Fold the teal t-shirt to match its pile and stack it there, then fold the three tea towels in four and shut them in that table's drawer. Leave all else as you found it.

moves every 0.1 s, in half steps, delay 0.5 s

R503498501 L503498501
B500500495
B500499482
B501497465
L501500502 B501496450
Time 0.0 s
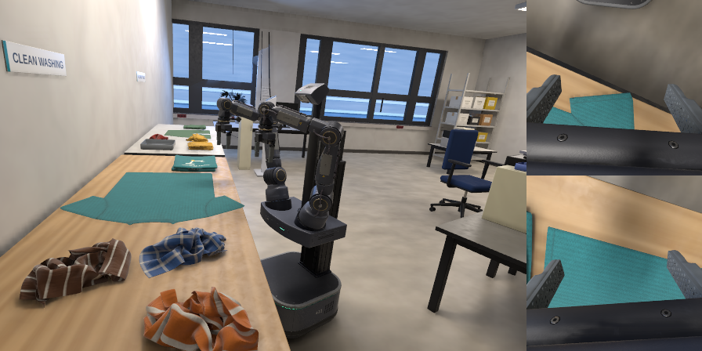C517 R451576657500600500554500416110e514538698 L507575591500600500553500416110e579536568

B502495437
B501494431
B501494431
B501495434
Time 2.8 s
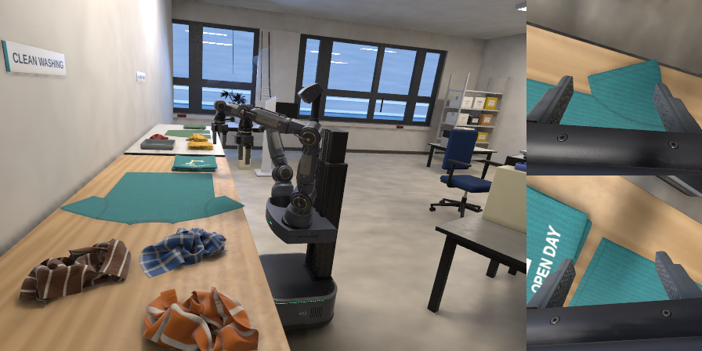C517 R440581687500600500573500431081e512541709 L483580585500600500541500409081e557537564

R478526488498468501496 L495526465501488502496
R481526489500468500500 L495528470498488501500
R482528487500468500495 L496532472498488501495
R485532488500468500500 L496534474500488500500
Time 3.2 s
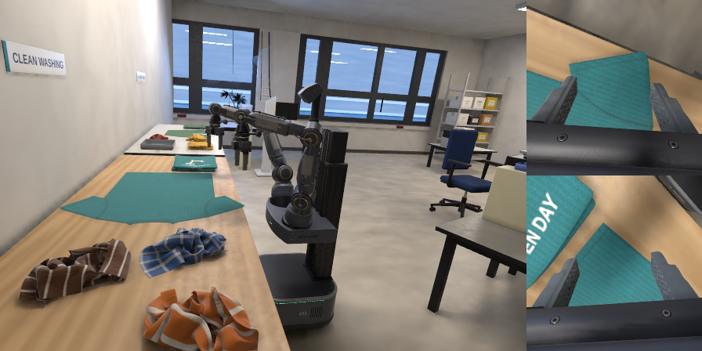C517 R434585684501600500585500448072e507543708 L481584577501600500548500412072e557537564

R485534491500466500496 L495534477500488500496
R487536494500468500500 L494534480500488500500
R490536495499468503495 L496534483500488500495
R494536494499468503500 L497536488498488501500
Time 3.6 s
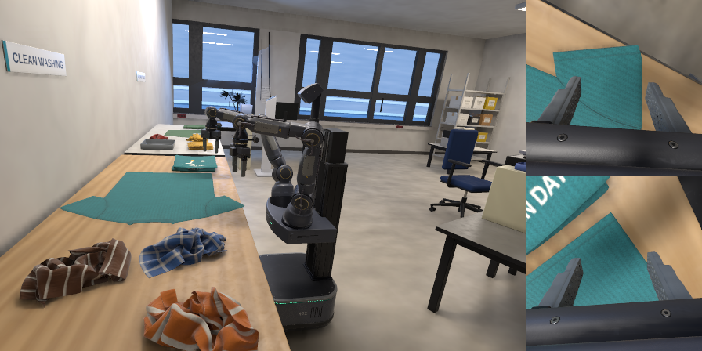C517 R429590681500600500595500469063e503545707 L480590570500600500555500417063e558538563

R495536496500468500496 L497538492498488501496
R496540498500470500500 L498542494500488500500
R497544499500472500500 L500546496500488500500
R500560500500482500500 L502562499
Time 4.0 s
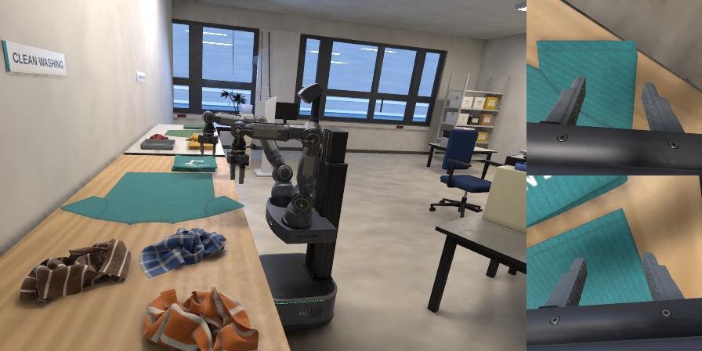C517 R426598679500600500600500492054e499546706 L478598566500600500562500422054e557538563

R502574499 L501576502
R503572501 L501572502
R503550501 L503550501
R503528501 L502530499501500502500
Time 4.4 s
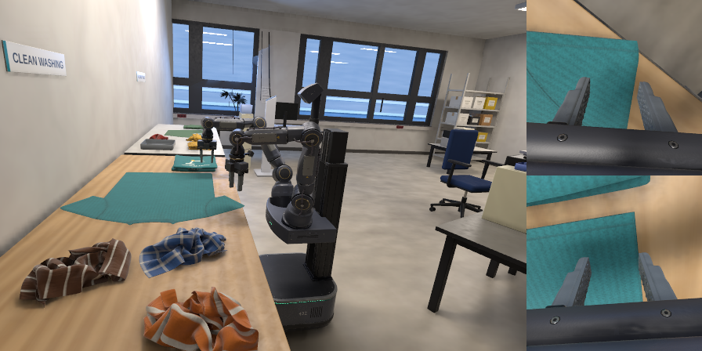C517 R425606678500600500599500515050e498548707 L478606564500600500569500428050e555538563

R503516501 L502518499
R503514501 L503516501
R503512501 L503514501
L503510501
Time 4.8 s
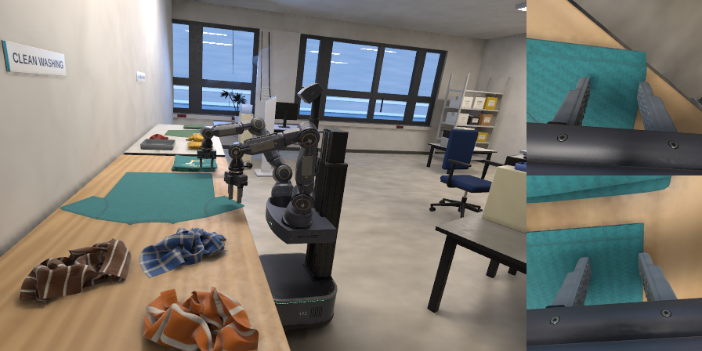C517 R425621678500600500598500520050e496549709 L477622564500600500570500429050e552538563

R500502500
hold
hold
R500502500500500500495 L501506502500500500494
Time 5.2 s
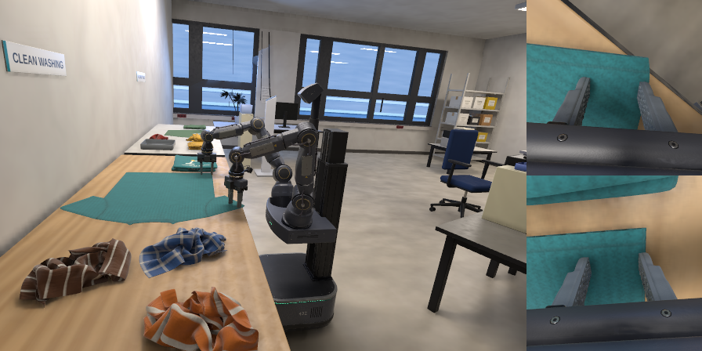C517 R425625678500600500598500520050e495550709 L478625564500600500570500429050e551538563

R497502499500500500490 L500506504500500500490
R494502499 L499506506
R493502497500500500490 L497506507499500498490
R494502499500500500494 L497506507499500498490
R494502499500500500490 L499504506500500500490
R496502500 L497504507
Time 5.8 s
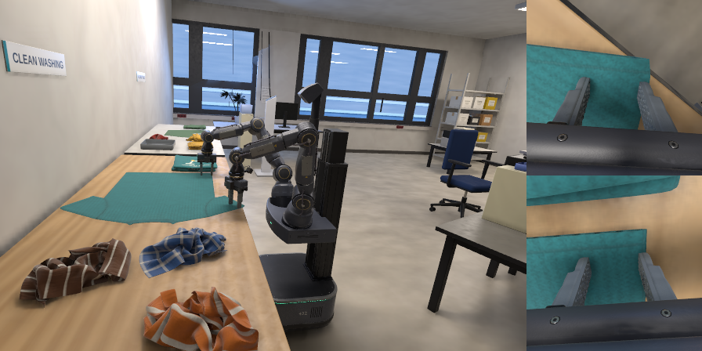C517 R425625678500600500598500520050e495550709 L478625564499600500570501429050e551538563

R496502500500500500495 L497504507500500500490
R493502500 L495504508
R494502499500500500495 L497504507
R494502499 L499506506500500500490
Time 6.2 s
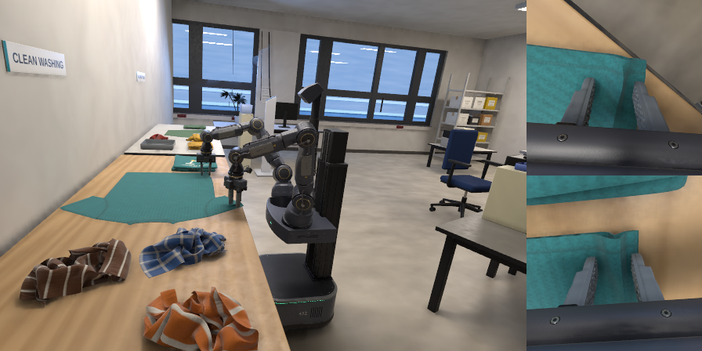C517 R423625678499600500598501520030e494551708 L477625565500600500571500429040e550538563

R496502500502500499495 L497506507500500500490
R494502499 L499506506499500498493
R496502500500500500495 L499506506501500497490
R496502500 L499506506
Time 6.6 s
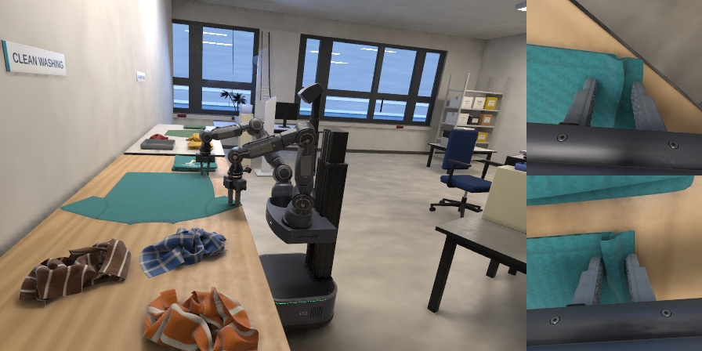C517 R422625678499600500598501520024e493551708 L476625566499600500571500429030e549538564

R497502499500500500496 L499506506500500500497
R494502499 L497506507
L499506506
R497504499
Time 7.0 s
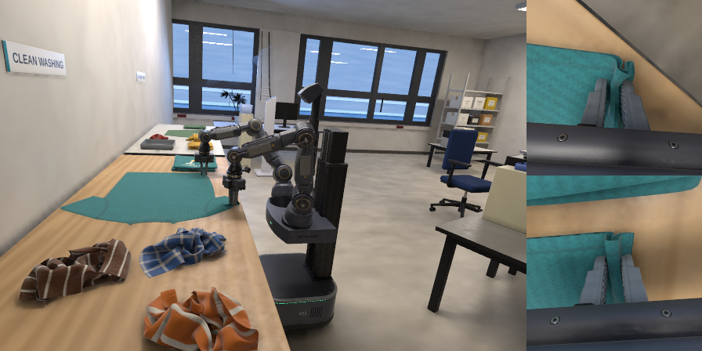C517 R421625678500600500598500520015e492552707 L475625567499600500571500429014e548538564

L499506503
hold
hold
hold
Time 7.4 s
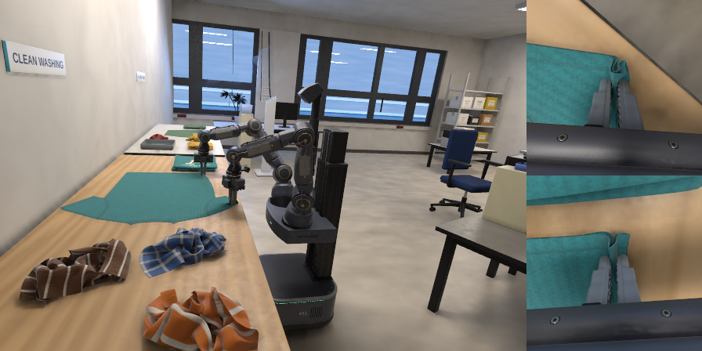C517 R420625677499600500598501520006e491552707 L474625568499600500571500429007e548538564

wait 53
R508492502 L508494505
R517482504 L516484506
R527476504 L526480507500500500495
R535478506 L536480508
R540484507 L541486509
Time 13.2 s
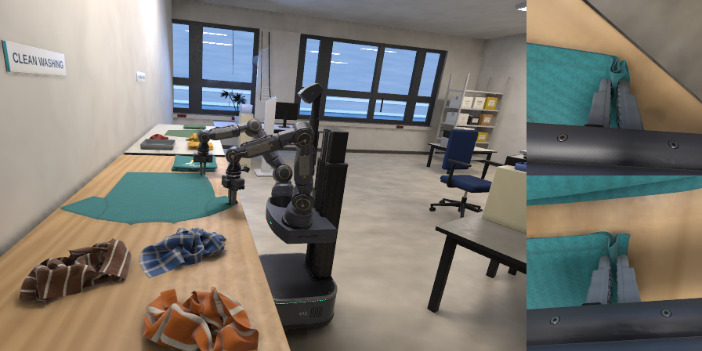C517 R419625677499600500598501520006e490552707 L474625568500600500571500429007e547538564

R542490506 L543490508
R543496508 L543496508
R546498509 L545498507
R550500511499500498500 L549498509
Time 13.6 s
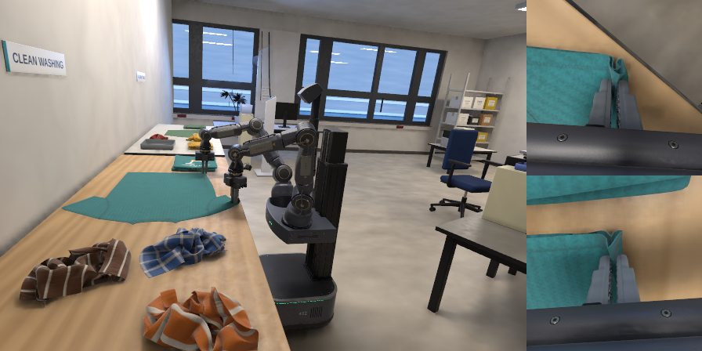C517 R423622678499600500598501520005e493551708 L477622569500600500571500429005e550538564

R551498510 L551496510
R554498511 L554496511
R554498511 L556496509
R557498511 L559498510
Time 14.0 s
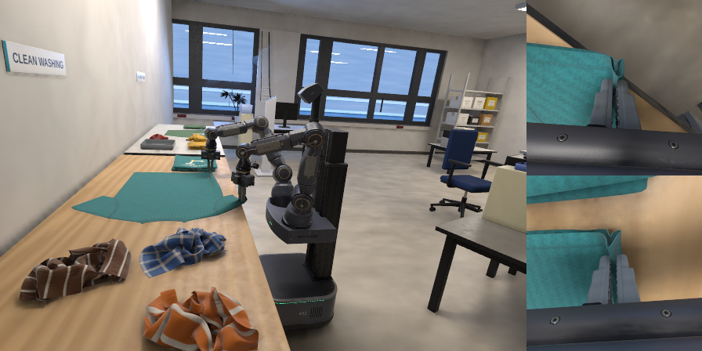C517 R431620680499600500598501520005e501547710 L486621571500600500571500429004e559538562

R556496509 L556500509
R546498509 L546500509
R530500507 L532500506
R517500504 L518500503
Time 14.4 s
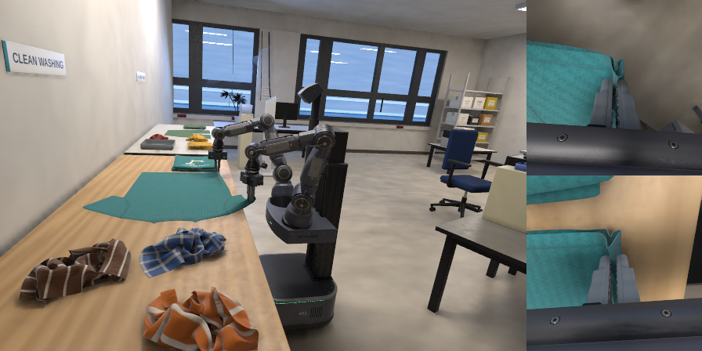C517 R442620682500600500598500520005e510543713 L496620573500600500571500429004e569539561

hold
hold
hold
hold
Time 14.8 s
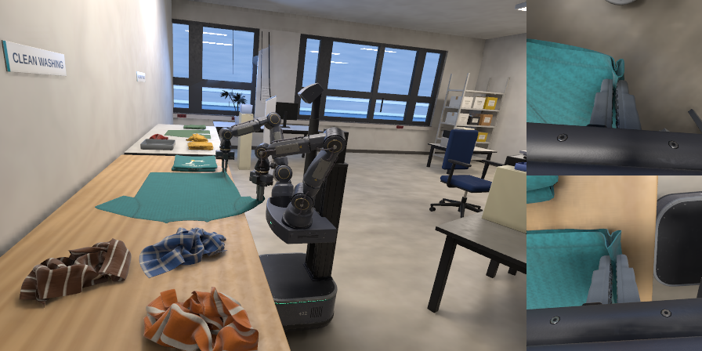C517 R452620684500600500598500520005e520540715 L507620575500600500571500429004e580542559

hold
R503498501 L501498502
hold
L503498501
R501498502
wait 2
L497488499500504500500
R499496498 L492474498500508500500
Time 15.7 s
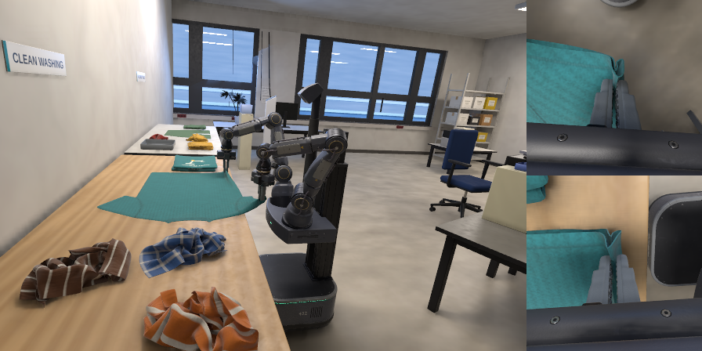C517 R453620684500600500598500520005e522540715 L508620575500600500571500429004e582542559

R496494498 L482456495500514500500
R493492497 L477442493500518500500
R492490498 L470436493500520500500
R492488498502500499500 L465438494500520500500
R490486499501500494500 L461444494500518500500
R489484498502500492500 L458444494502518499500
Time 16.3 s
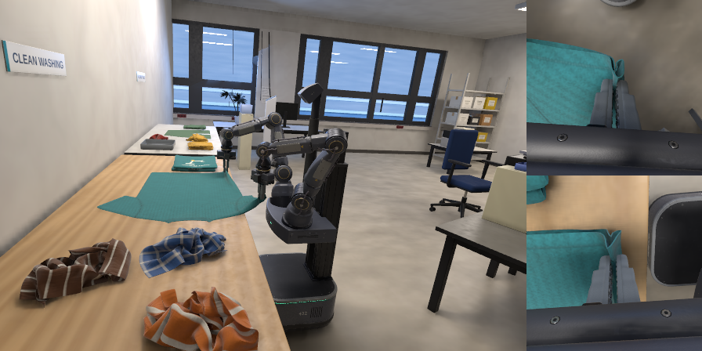C517 R453620684500600500598500520005e522540715 L507618575500600500569500427004e582542558

R488482496502500492500 L455444493501518497500
R488482496502500492500 L454448491501518497500
R486482497501500490500 L451456491502518496500
R486484497502500489500 L450462489503516493500
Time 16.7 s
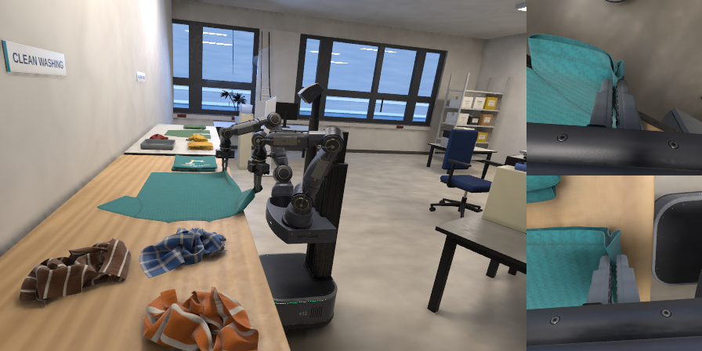C517 R451618684500600500598500520005e520540715 L501605573500600500558500419004e577541559

R483486496502500489500 L445464488504516491500
R483488496502500489500 L444466486504518491500
R482490497502500489500 L442474487504518491500
R482494497502500489500 L440482488502518489500
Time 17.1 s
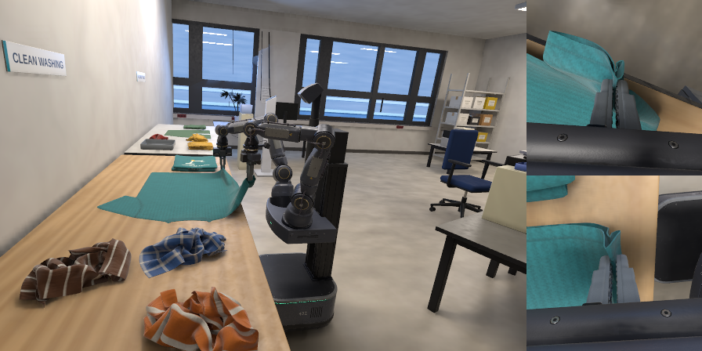C517 R448614683507600501598493520005e513542713 L490593571502600501546500411004e565538561

R482496497502500489500 L440488488502518489500
R481496496502500489500 L439490487502518489500
R486498497502500492500 L453494490502512492500e425520520
R492498498501500494500 L468498494501508494500e445516518
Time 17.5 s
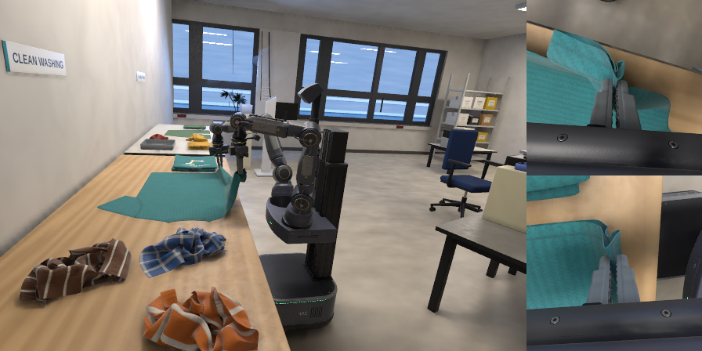C517 R445612682514599503597485520005e507544712 L480587569508600503536500407004e553538564

R494498499502500496500 L479502497501506494500e460510530
R496498498502500496500 L482500495501506494500e459506555
R494500499500500496500 L485496498499506498500e468502558
R496500500500500496500 L493492500e483502540
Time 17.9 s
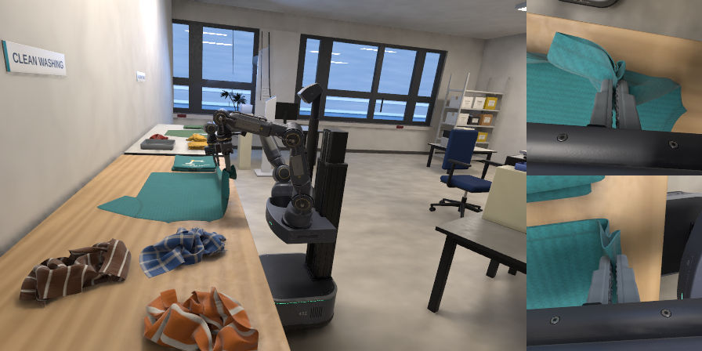C517 R440611681522597504595477520005e499547709 L467584566517599504524500403004e534541567

R497498499 Le493502519
hold
R502498499 L502500499
hold
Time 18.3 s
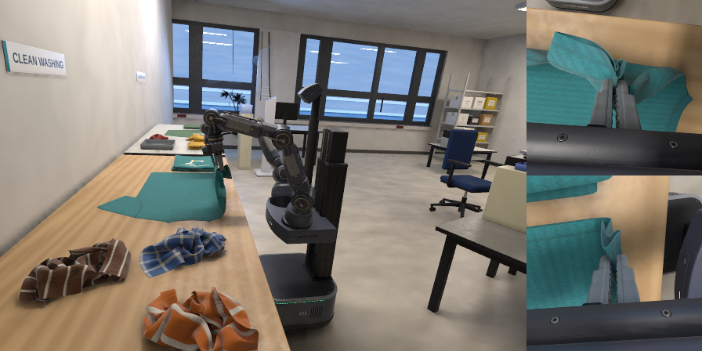C517 R438611681527596506594473519005e495549707 L460584565522598504519500402004e523543577

hold
hold
hold
hold
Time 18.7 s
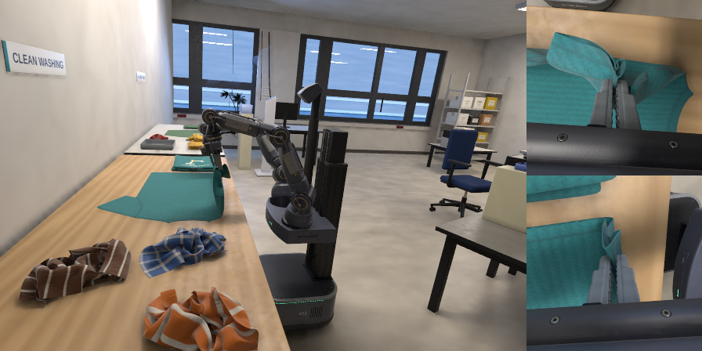C517 R437611681528596506594471519005e494550707 L460583565521598503518500402004e522543579

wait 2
R503500501
Re495490503 L503500501e503484501
R502500499e493480504 Le507470500
R502500499e492472503 Le507462500
Re492472503 L502500499501500502500e504462500
Re492470503 Le504460500
Re491468501 Le503460498
Re491470501 Le502464499
